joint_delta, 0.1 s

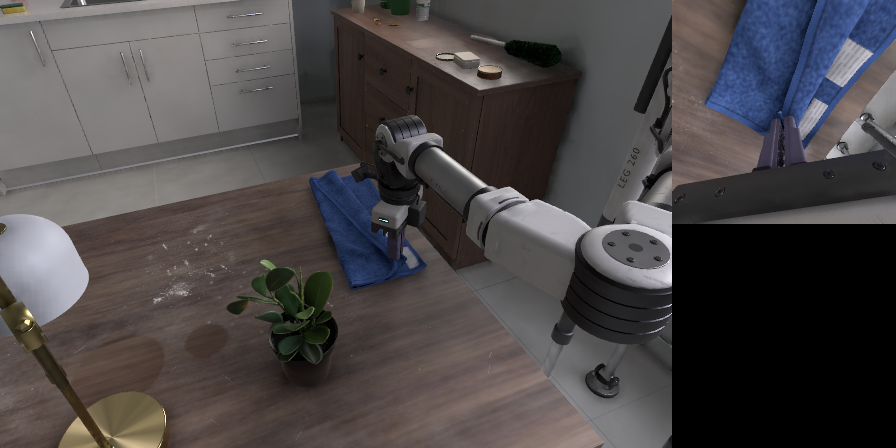R joints -32 87 92 120 93 90 143, 609 -199 791, -1 0 -100, -77 -63 1, 4. Torso joints 557. Camera 914 356 1321, -26 -76 -60, -94 35 -3

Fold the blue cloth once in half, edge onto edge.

R499489502502510504500497 T503
